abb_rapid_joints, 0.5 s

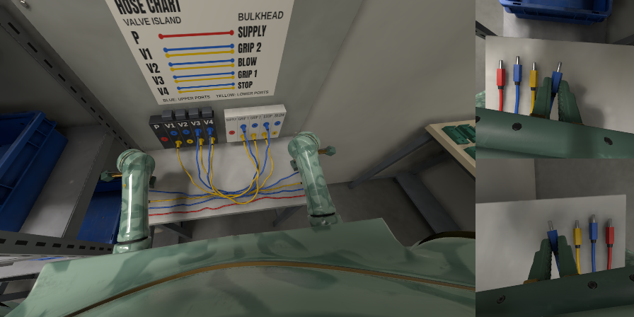R joints 5 3 -2 107 30 -133 125, 375 -317 57, 7 -36 -93, -98 -18 0, 11. L joints 5 1 0 106 27 -132 123, 368 326 53, 4 37 -93, 99 -15 -2, 11. Torso joints 461. Base. Camera 100 -8 635, 53 -6 -84, -12 -99 0
T_ROB_R: MoveAbsJ [5.3,2.7,-2.4,106.7,29.7,-133.2,125.2], vmax, fine, tool0;
T_ROB_R: g_MoveTo 11.1;
T_ROB_L: MoveAbsJ [4.7,1.0,0.5,106.5,27.0,-132.3,122.8], vmax, fine, tool0;
T_ROB_L: g_MoveTo 11.1;
Set_torso [461.4];
Set_base [0.0,0.0,0.0];

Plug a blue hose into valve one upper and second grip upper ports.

T_ROB_R: MoveAbsJ [10.8,-0.8,-5.1,117.7,40.5,-148.1,107.3], vmax, fine, tool0;
T_ROB_R: g_MoveTo 0.3;
T_ROB_L: MoveAbsJ [9.9,-0.8,-2.0,114.5,38.2,-145.2,103.5], vmax, fine, tool0;
T_ROB_L: g_MoveTo 0.1;
